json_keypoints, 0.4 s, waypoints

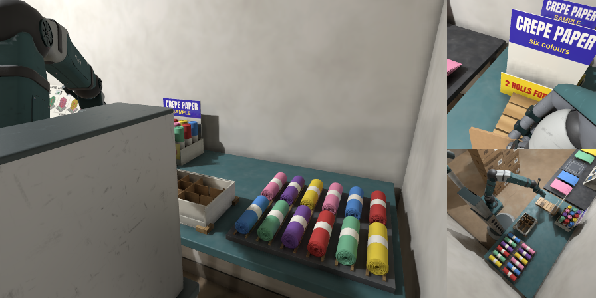R 449 -459 151, 47 17 -87, -7 -97 -23, 0, tips 15 41 124, 21 53 125, 4 53 125. Base. Camera -345 156 432, 43 -85 -32, -89 -45 0
{"arm": {"points": [392.4, -479.5, 255.0, 449.3, -449.1, 153.4, 448.0, -468.5, 148.8], "thumb": [15.2, 40.6, 123.6], "index": [21.0, 53.1, 124.8], "middle": [3.7, 52.9, 125.2]}, "base": [0.0, 0.0, 0.000]}

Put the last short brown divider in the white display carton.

{"arm": {"points": [403.2, -512.4, 264.9, 444.3, -462.6, 163.2, 442.2, -481.3, 155.3], "thumb": [17.2, 59.1, 115.5], "index": [20.2, 41.2, 119.6], "middle": [4.4, 45.4, 121.5]}}
